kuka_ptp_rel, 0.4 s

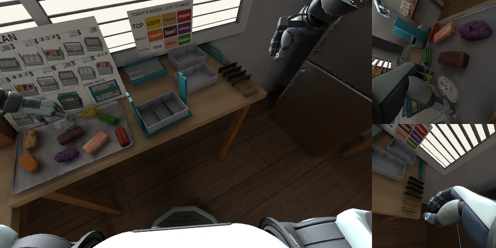R joints 166 26 16 96 37 -28 -25, 541 -300 237, 0 0 -100, 99 -10 0, 13, tips 13 27 104, 20 52 105, 5 52 106, -8 34 56. L joints 141 58 16 74 34 -61 -142, 486 437 42, 17 2 -99, -15 99 0, 56, tips 13 7 104, 13 -85 105, 5 -37 62, -8 -34 56. Torso joints 640. Base. Head -4 55. Camera 125 -4 502, 57 -4 -82, -7 -100 0

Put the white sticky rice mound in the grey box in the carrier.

R: PTP_REL {A1 0.12, A2 0.06, A3 -0.03, A4 0.12, A5 0.02, A6 0.04, A7 -0.01}
R: GRIP(12.8)
L: PTP_REL {A1 -2.96, A2 0.89, A3 0.66, A4 0.60, A5 -2.44, A6 1.74, A7 0.03}
L: GRIP(48.0)
L: SET_thumb({thumb_x 0.1, thumb_y -6.2, thumb_z -0.4})
L: SET_index({index_x -0.1, index_y 7.9, index_z -0.1})
